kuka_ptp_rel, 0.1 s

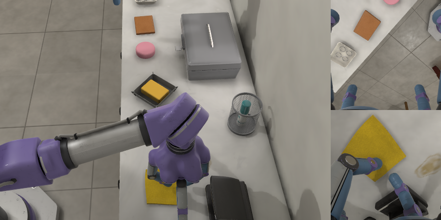R joints 41 13 59 53 -125 54, 696 -391 834, 0 0 -100, 96 -29 0, 25, tips 0 -23 179, 146 0 157, 0 22 179, -146 0 157. L joints 57 -3 60 68 -160 141, 738 224 1023, 0 0 -100, -36 -93 0, 195, tips 0 110 179, 110 0 179, 0 -110 179, -110 0 179. Camera 536 -744 1650, 20 56 -80, 94 -34 0

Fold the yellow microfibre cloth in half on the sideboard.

R: PTP_REL {A1 -0.04, A2 -0.13, A3 -0.21, A4 -0.36, A5 0.43, A6 -0.23}
R: GRIP(25.7)
L: PTP_REL {A1 -0.02, A2 0.01, A3 0.05, A4 0.08, A5 -0.07, A6 0.06}
